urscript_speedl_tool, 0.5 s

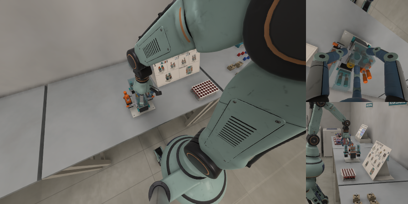R -51 482 303, -4 100 -2, -91 -4 -41, 54, tips 0 -35 146, 30 17 146, -31 17 146. Base. Camera 665, 0 87 50, 100 0 0

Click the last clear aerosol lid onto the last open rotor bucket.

speedl(in_tool([0.000, 0.001, -0.027, 0.00, 0.00, 0.00]), a=5)
rq_move(157)
set_thumb([0.000, 0.000, 0.000])
set_index([0.000, 0.002, 0.000])
set_middle([0.000, 0.000, 0.000])
set_base([0.000, 0.000, 0.000])
